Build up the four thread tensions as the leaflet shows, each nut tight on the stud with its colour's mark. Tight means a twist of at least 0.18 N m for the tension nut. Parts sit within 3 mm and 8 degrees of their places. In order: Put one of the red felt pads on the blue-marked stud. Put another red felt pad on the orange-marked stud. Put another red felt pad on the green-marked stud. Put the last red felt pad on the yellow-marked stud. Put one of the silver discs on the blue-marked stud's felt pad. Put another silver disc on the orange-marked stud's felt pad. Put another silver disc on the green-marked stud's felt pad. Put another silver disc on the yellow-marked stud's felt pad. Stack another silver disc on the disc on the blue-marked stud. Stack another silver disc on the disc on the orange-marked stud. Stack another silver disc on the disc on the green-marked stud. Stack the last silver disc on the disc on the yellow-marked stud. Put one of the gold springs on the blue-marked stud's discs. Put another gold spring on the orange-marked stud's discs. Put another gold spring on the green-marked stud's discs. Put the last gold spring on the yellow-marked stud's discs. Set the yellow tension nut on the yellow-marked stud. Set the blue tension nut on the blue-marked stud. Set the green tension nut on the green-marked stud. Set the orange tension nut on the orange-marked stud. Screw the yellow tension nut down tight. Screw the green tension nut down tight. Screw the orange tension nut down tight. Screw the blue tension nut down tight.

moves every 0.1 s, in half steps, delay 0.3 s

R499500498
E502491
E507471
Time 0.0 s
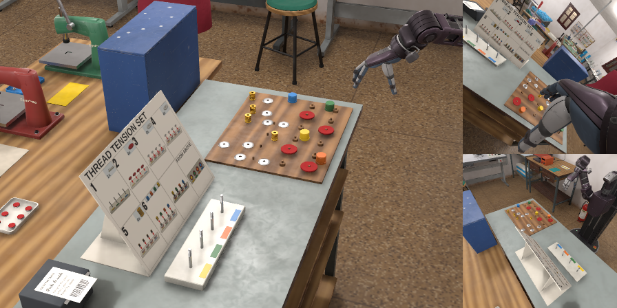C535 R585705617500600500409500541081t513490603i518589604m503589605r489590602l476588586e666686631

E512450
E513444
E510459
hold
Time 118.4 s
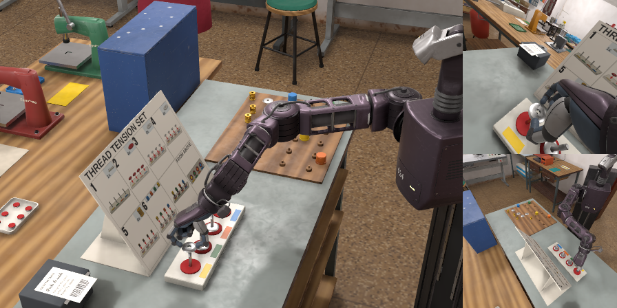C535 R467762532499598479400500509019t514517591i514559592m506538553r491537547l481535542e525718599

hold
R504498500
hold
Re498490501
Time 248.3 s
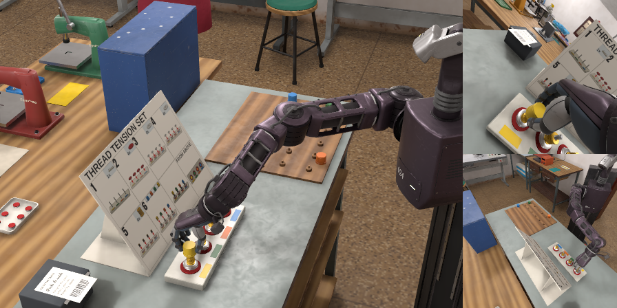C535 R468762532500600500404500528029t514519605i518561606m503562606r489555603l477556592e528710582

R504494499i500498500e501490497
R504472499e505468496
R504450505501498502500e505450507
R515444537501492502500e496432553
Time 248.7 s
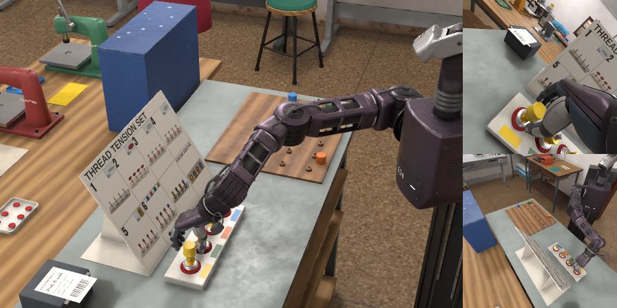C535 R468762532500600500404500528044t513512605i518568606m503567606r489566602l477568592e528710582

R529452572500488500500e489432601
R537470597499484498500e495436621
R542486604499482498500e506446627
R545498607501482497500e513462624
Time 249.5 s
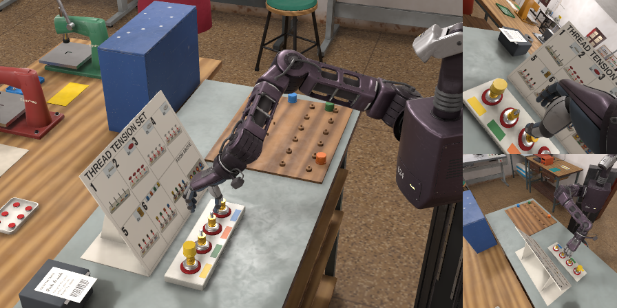C535 R477750556499600500401499513043t513511605i518567606m503567606r489567602l477568592e529689613

R543504606500488500500
R544504605500490500500
R542504604502490499500e570524603
R542504604502492499500e577540601
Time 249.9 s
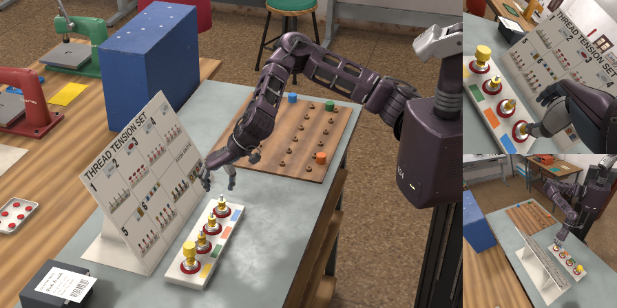C535 R487751581500600500400500501043t513511605i518567606m503567606r489567602l477568592e539691645

R542504604501492497500e584558596
R543504606501494497500
R542504604502496499500
R541504602500496500500
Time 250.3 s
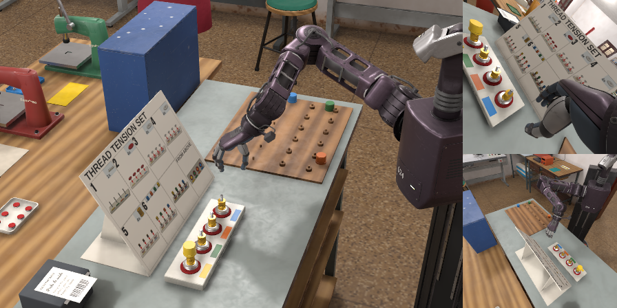C535 R494752601499600500400499495043t513511605i518567606m503567606r489567602l477568592e550696661

R541504602
R541506602502498499500
R540504605
R540504605e591554513
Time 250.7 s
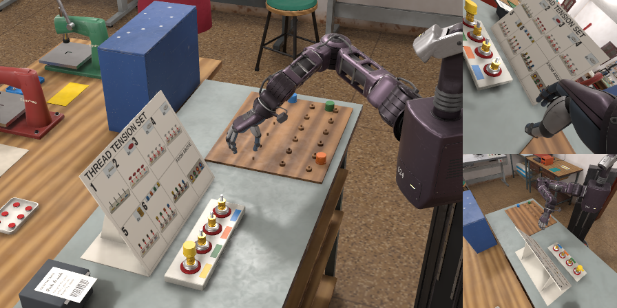C535 R503753624500600499400500491043t513511605i518567606m503567606r489567602l477568592e571710678

R541506602502502499500e585532507
R541506602502504499500e581516504
R540504605502506499500e571510500
R539502603502506499500e566504497
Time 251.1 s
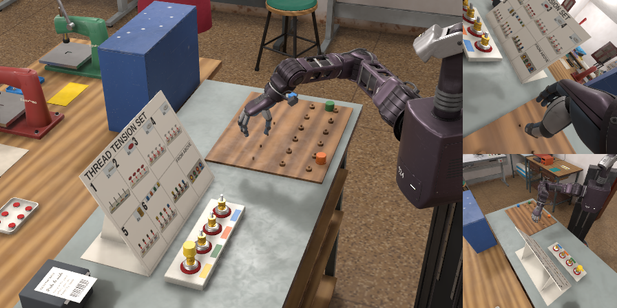C535 R512754646500600499400500490043t513511605i518567606m503567606r489567602l477568592e591725683

R539504603500506500500e559498496
R539504603500508500500e545502495
R539504603502508499500e536506494
R538504601502510499500e526508494
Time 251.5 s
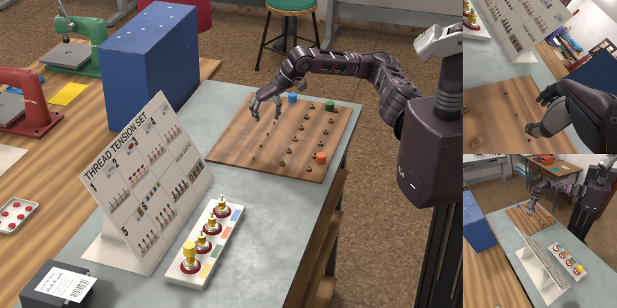C535 R520755669500600500400500494043t513511605i518567606m503567606r489567602l477568592e607727683

R538506601502512499500e520498496
R538506601502512499500e517482500
R539504603502514499500e507484501
R538506601502514499500e494496502
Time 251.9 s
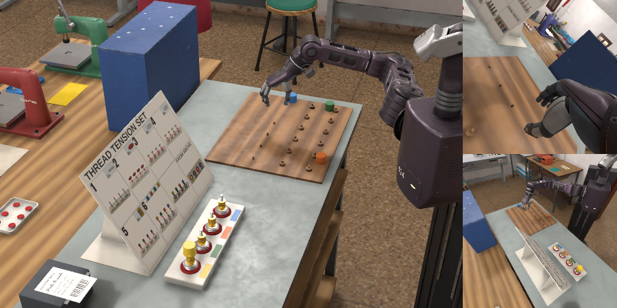C535 R529756691499600500400499500043t513511605i518567606m503567606r489567602l477568592e616728682

R538510599502516499500e486502503
R534516594502516499500
R531520582502514499500
R521526558502510499500
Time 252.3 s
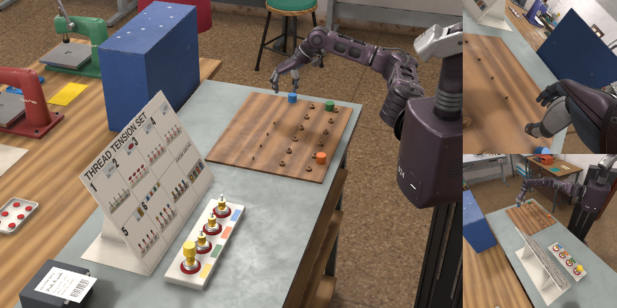C535 R538758714500600500400500509043t513511605i518567606m503567606r489567602l477568592e618726682

R512528534502508499500
R503518514
R501506502
hold
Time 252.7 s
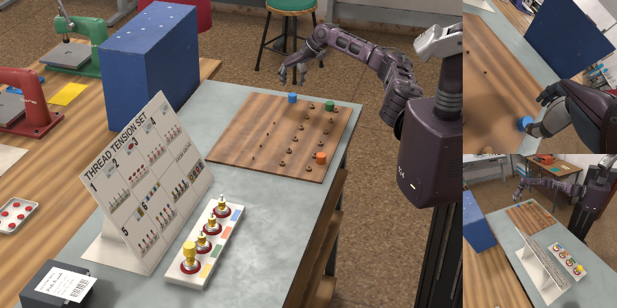C535 R545763732500600499402500519043t513511605i518567606m503567606r489567602l477568592e614727683

hold
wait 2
R496500495
hold
R496498495
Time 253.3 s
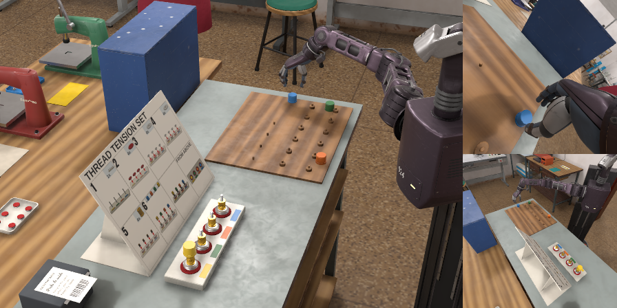C535 R545765734500600500402500521043t513511605i518567606m503567606r489567602l477568592e614727682

hold
hold
R499520498
R499540498
R499548498
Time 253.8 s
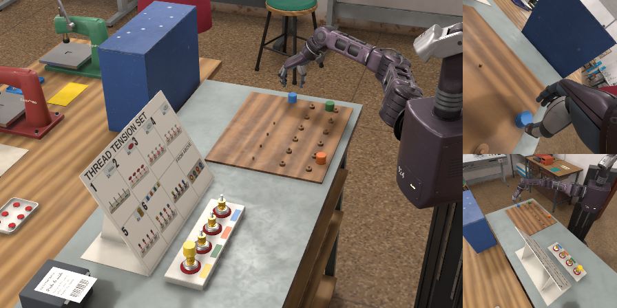C535 R545765733500600500402500521043t513511605i518567606m503567606r489567602l477568592e613727683

R499544496
R499532496
R500520496
hold
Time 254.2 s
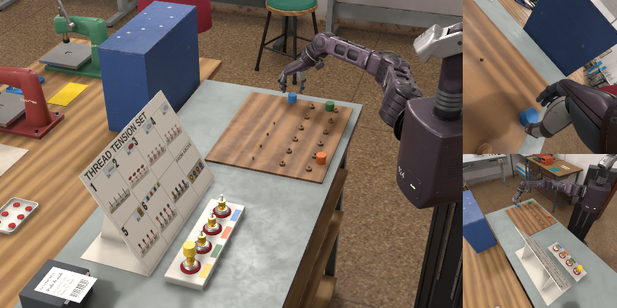C535 R545772734500600500402500521043t513511605i518567606m503567606r489567602l477568592e613729682

R499502498
hold
Rt500505500i500494500m500494500r500495500l500495500
hold
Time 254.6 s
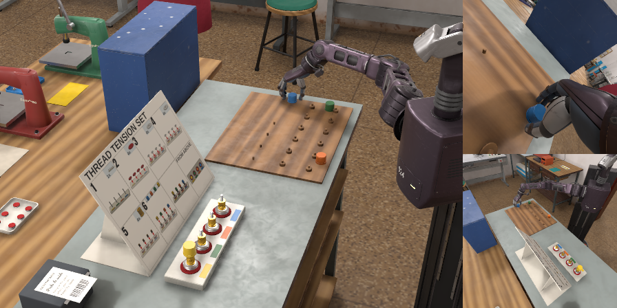C535 R545777733500600500402500521043t513511605i518567606m503567606r489567602l477568592e613731682

Rt500505500i500494500m500494500r500495500l500495500
Rt500505500i500493500m500494500r500495500l500495500
Rt499505500i500493500m500494500r500495500l500495500
Rt499505500i500492500m500494500r500496500l500495500
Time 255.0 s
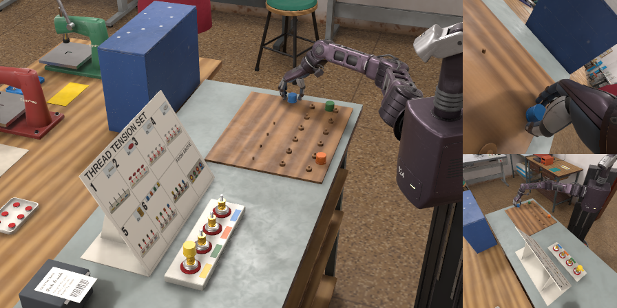C535 R545777734500600500402500521036t513515605i518563606m503563606r489564602l477565592e613731682

Rt500500499i500492499m500494499r500496500l500495500
Rt500504499i499497499m500499499r500491500l500492500
Rt501511498i499497499m500499499
Rt502517496i499496498m500499499
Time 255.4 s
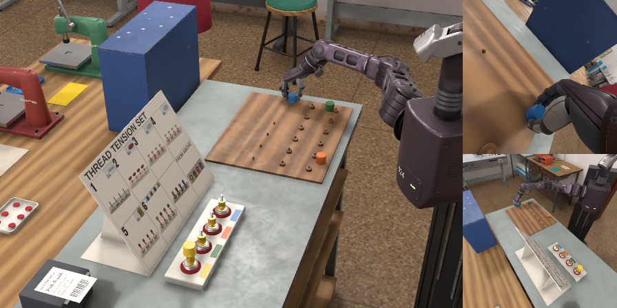C535 R545777734500600500402500521025t512519605i518555606m503557606r489558602l477559592e613731682

R500494496t502514497i500494498m500497499
R500486496t501513497i500491497m500495498r500499500l500499500
R499472496m500494498
R499456496
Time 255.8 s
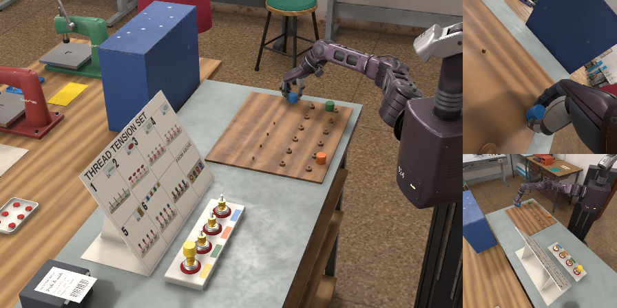C535 R545777734500600500402500521023t513520604i517555606m503556606r489549602l477551592e613731682

R499460496
R499480498
R499494498
hold
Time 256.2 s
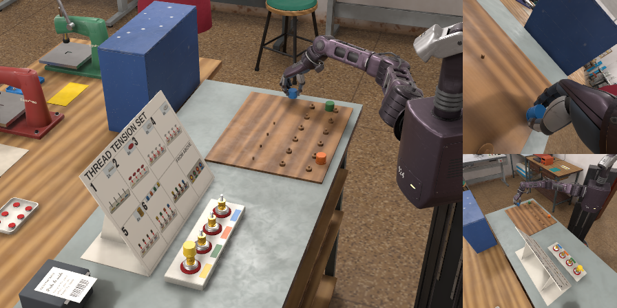C535 R545771733500600500402500521022t513521604i518554606m503556605r489549602l477550592e614729682

hold
R493480483500498500500
R485462463500496500500
R476460434500494500500
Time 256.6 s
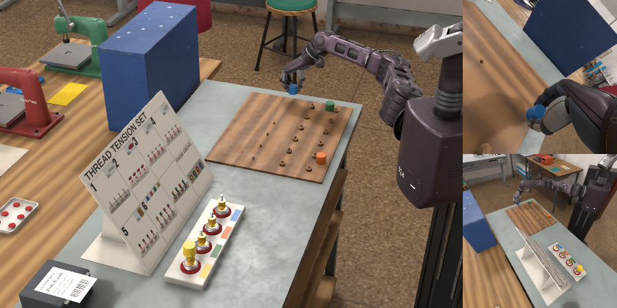C535 R545769733500600500402500521022t513521604i518554606m503556605r489548602l477550592e614728682

R466466410500492500500e520498496
R461476397500490500500e514502497
R457484394498488501500e506502498
R456490391498486501500
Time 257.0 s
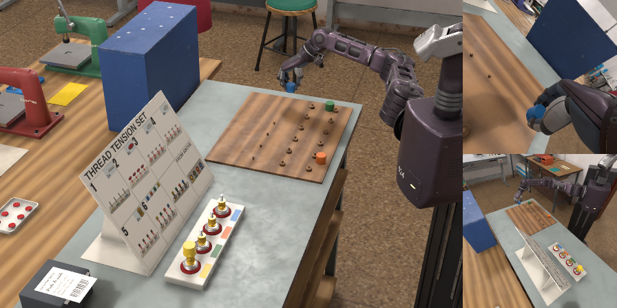C535 R541762724500600500402500518022t513521604i518554605m503556605r489548602l477550592e616726682

R457492388498486501500
R458492390499486498500
R459492392499486498500e473494507
R457492392498486501500e466496507
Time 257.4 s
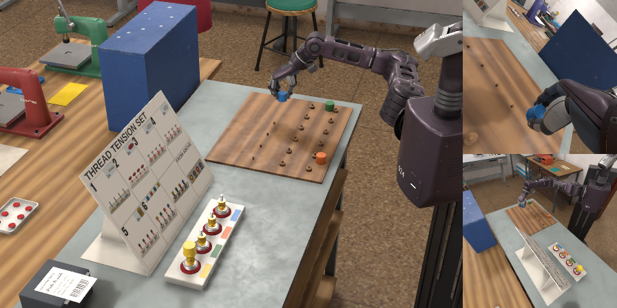C535 R532759702500600501400500509022t513521604i518554605m503556605r489548602l477550592e619726682

R457492392498486501500e455492507
R459492392498486501500e451486507
R458490390498486501500e439486505
R459492392500484500500
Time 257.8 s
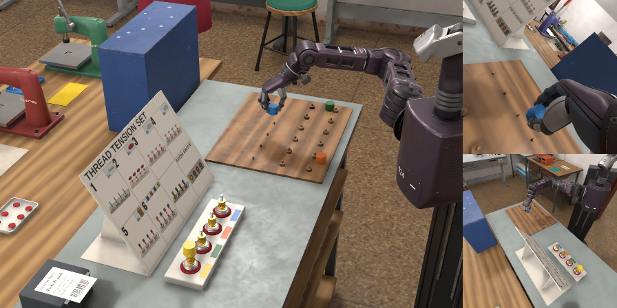C535 R524757679500600500400500499022t513521604i518554605m503556605r489548602l477550592e614724683

R459492392500484500500
R459492392500486500500
R459490393498486501500
R459492392498486501500
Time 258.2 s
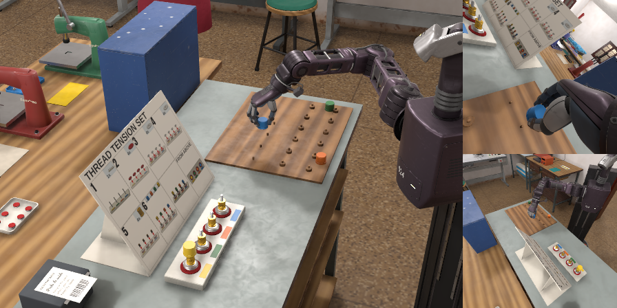C535 R515756656500600501401500488022t513521604i518554605m503556605r489548602l477550592e601721684

R459492392500486500500
R460492391500486500500
R461492393500486500500
R461490393498486501500e409474450
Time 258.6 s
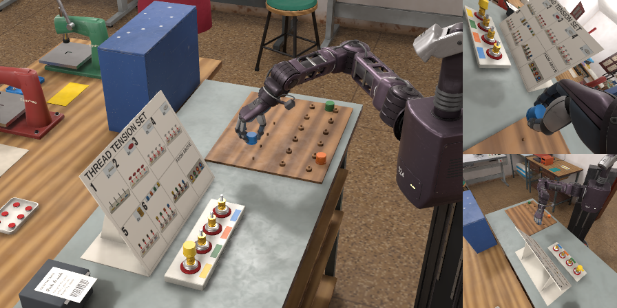C535 R506754633500600500402500478022t513521604i518554605m503556605r489548602l477550592e583716682

R459490393499488503500
R459492393501488502500
R461498393500488500500
R464502400498488501500t500512497i499492498
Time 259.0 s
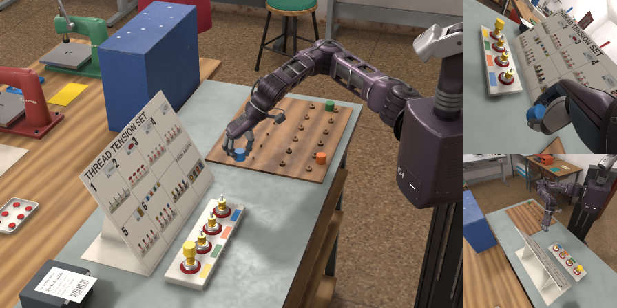C535 R497752611501600500405501468022t513521604i518554605m503556605r489548602l477550592e562711673

R469506411499490503500
R476516436501494502500e462494453
R485522458e477498470
R494514481498498501500e487506484
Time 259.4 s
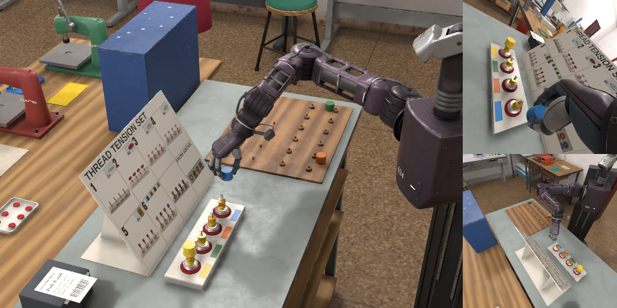C535 R489752589501600500408501460022t512521604i518554606m503556605r489548602l477550592e545707659

hold
hold
R504498499
hold
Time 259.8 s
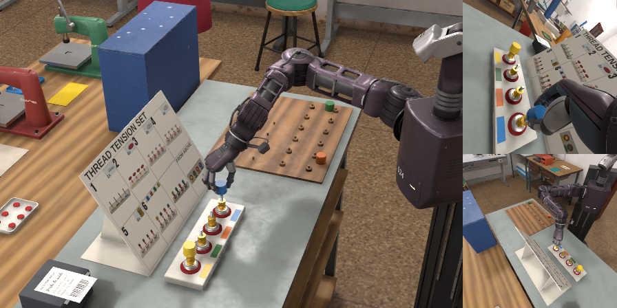C535 R485756581501600500409501458022t512520604i518554606m503556605r489548602l477550592e539707651

hold
hold
R504498500
hold
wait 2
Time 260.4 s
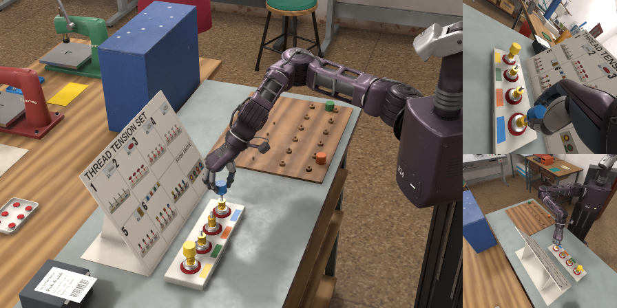C535 R486756581500600500409500458022t512520604i518554606m503556605r489548602l477550592e539707651

R503508497
R503518497
R504522499
R504518499
R504510499
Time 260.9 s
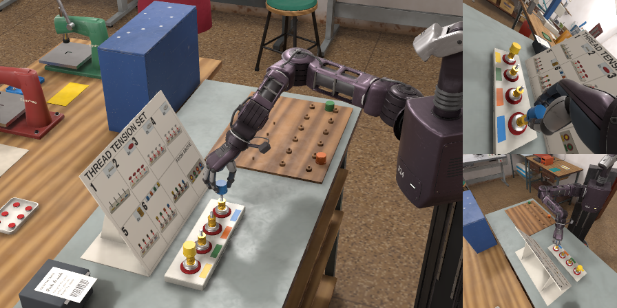C535 R486756582500600500409500458022t512520604i518554606m503556605r489548602l477550592e539708651

hold
hold
hold
R502506499
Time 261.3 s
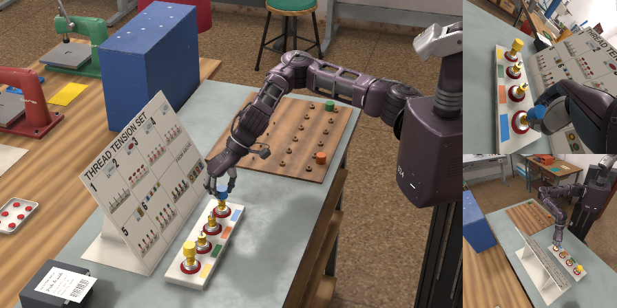C535 R486760581500600500409500458022t512521604i518554606m503556605r489548602l477550592e539709651

R502512499500508500500
R502510499500544500500
R501502497502576499500t501509498i500494498m501496499e475488458
R501498497501562502500t501503500i500498500m500498500e478480461
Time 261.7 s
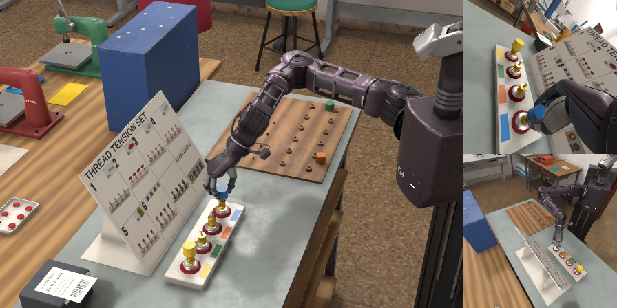C535 R486761581500600500409500458022t512521604i518554606m503556605r489548602l477550592e539710651

R502498499501530502500t501498500i500501500m500501500r500501500l500501500
R503498501500510500500t501497500i500503500m500502500r500503500l500504500
Rt501495500i500505500m500504500r500505500l500506500
Rt501491500i499513499m500510499r500513500l500515500
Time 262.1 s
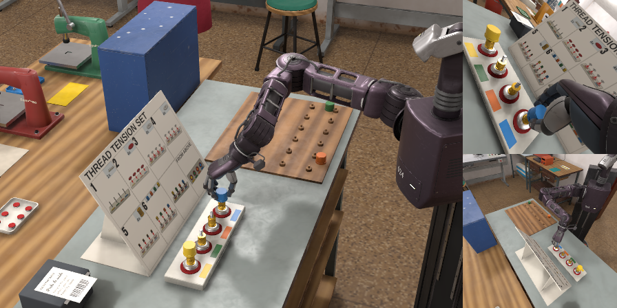C535 R486762581500600500400500494023t510520604i518554606m503557606r489549602l477550592e535708646

Rt501494500i500511499m500508499l500513500
Ri500506499m500504499r500510500l500510500
Ri500501500r500507500l500505500
R503494497e502486499
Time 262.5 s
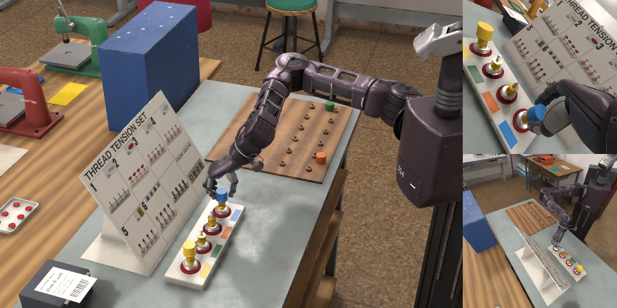C535 R486762582500600500400500499034t512515604i518561606m503563606r489555602l477558592e535708645

R503470497e504466499
R504448499i500499500e507450497
R502440499e510446498
R502448499e510458498
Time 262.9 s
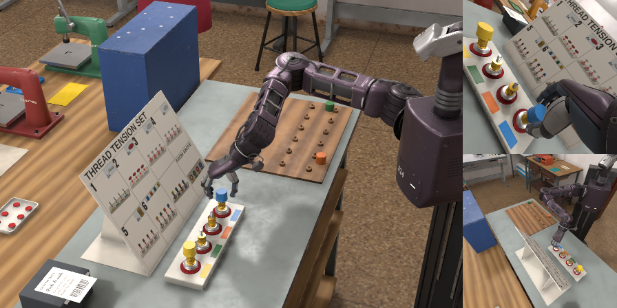C535 R486762582500600500400500499043t512512604i518567605m503567605r489566602l477568592e535707645

R502468499
hold
hold
hold
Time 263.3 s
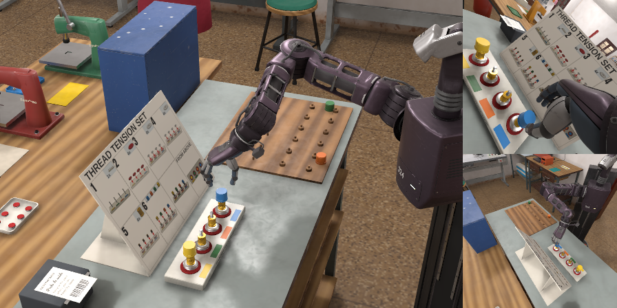C535 R486751581500600500400500499043t512512604i518567605m503567605r489567602l477569592e536697644

hold
B500501499
B501505492
B503513478
R502498495 B506523461
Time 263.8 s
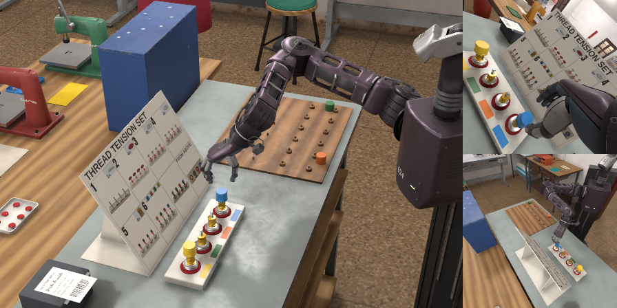C535 R486749582500600500400500499043t512512604i518567605m503567605r489567602l477569592e537696644

B509532448
B511538438
B512541432
B512542429
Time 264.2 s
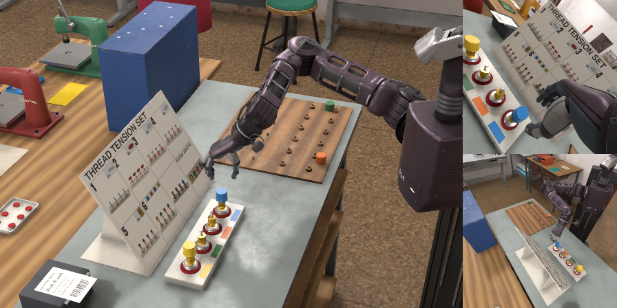C535 R487749586500600500400500507043t512512604i518567605m503567605r489567602l477569592e541696644

B512540431
B511537437
B509531448
B506524460
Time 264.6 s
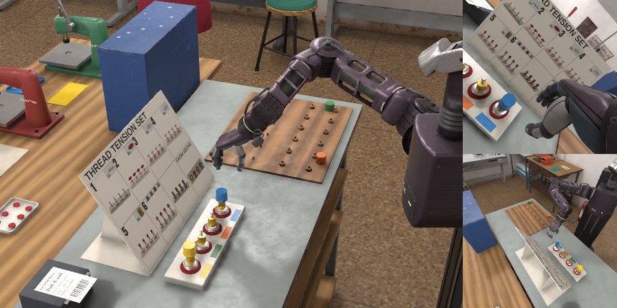C535 R492749596500600500404500527043t512512604i518567605m503567605r489567602l477569592e556696642

B503515476
hold
hold
hold
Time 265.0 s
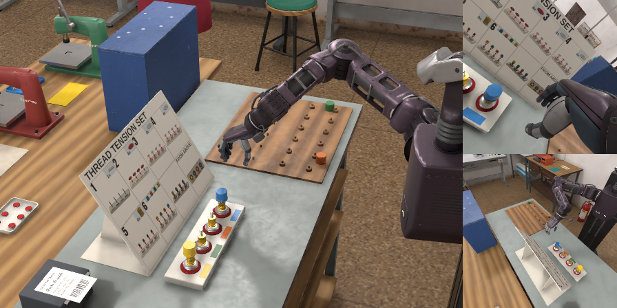C535 R496749603500600500409500541043t512512604i518567605m503567605r489567602l477569592e568696638

hold
hold
hold
hold
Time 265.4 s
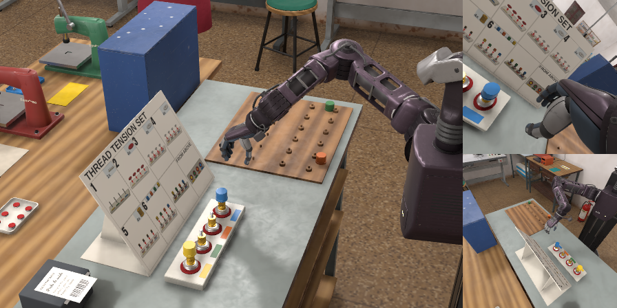C535 R496750603500600500409500541043t512512604i518567605m503567605r489567602l477569592e568696638

hold
R515500519500504500500
R531502543500508500500
R548504566500514500500
R558506581500518500500
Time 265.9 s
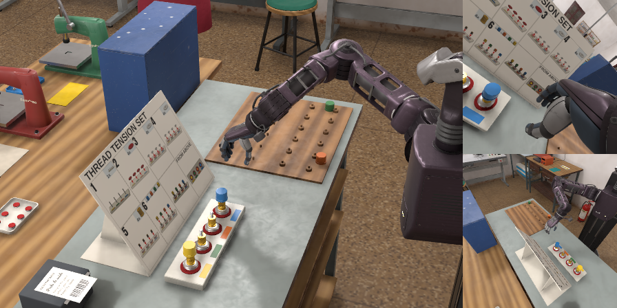C535 R496749603500600500409500542043t512512604i518567605m503567605r489567602l477569592e570696639

R563506588500518500500
R564506590500520500500e585520535
R564506590501522499500
R564506590501522499500
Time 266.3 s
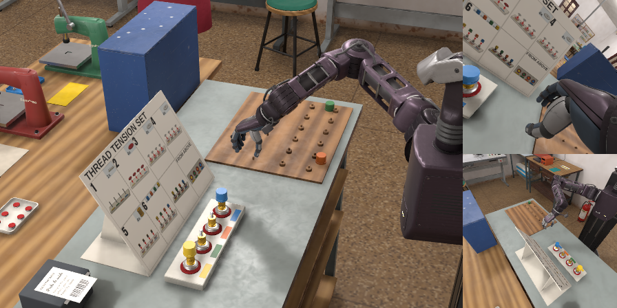C535 R505751616500600500413500550043t512512604i518567605m503567605r489567602l477569592e580699646

R565506591501524499500
R564506593500524500500
R563506591500524500500
R564506593501526499500
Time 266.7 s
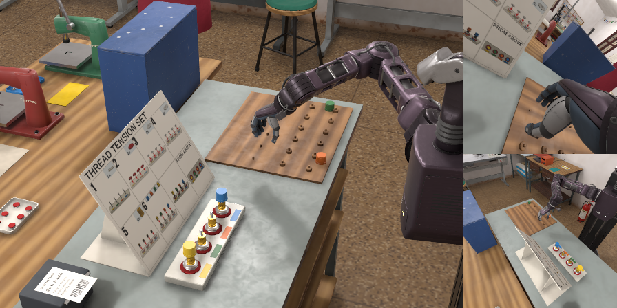C535 R518752636500600500422500562043t512512604i518567605m503567605r489567602l477569592e598705652

R563506591503526500500
R563506591503524500500
R564506590501524499500
R563506591501524499500
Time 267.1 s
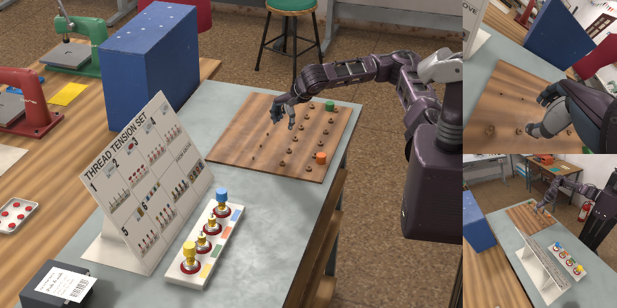C535 R532754656500600499434500575043t512512604i518567605m503567605r489567602l477569592e614712654

R561506590500524500500e536524490
R563508591500524500500
R563506591501524499500
R563506591503522500500
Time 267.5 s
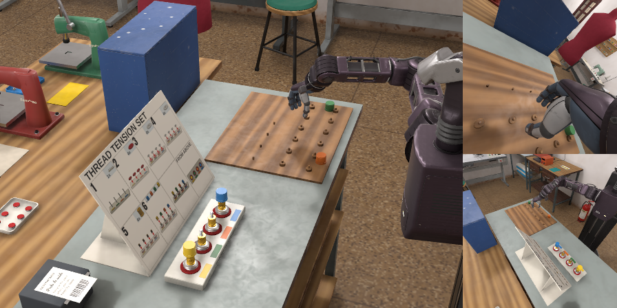C535 R547755679500600500451500587043t512512604i518567605m503567605r489567602l477569592e628719652

R563508591503522500500
R561512590501520499500
R555516582500518500500
R548522572501516501500
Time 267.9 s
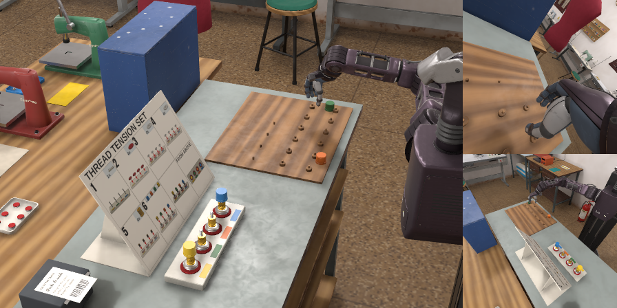C535 R559757696500600500464500593043t512512604i518567605m503567605r489567602l477569592e632721651

R536528553503510500500
R519528532503506500500
R508518512
hold
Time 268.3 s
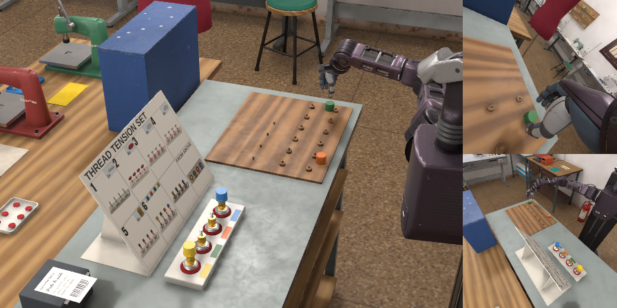C535 R572761714500600499477501597043t512512604i518567605m503567605r489567602l477569592e632721651

hold
hold
hold
hold
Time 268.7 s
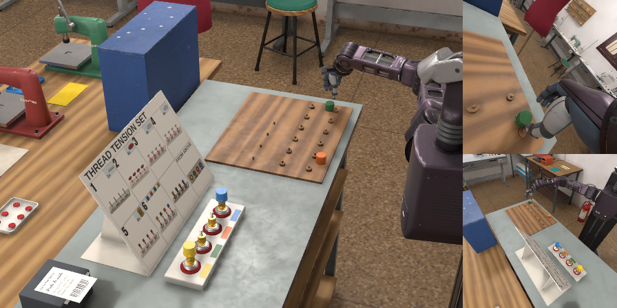C535 R575765719500600500480500598043t512512604i518567605m503567605r489567602l477569592e632721651

R496500499
hold
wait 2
R500520497
R499540499
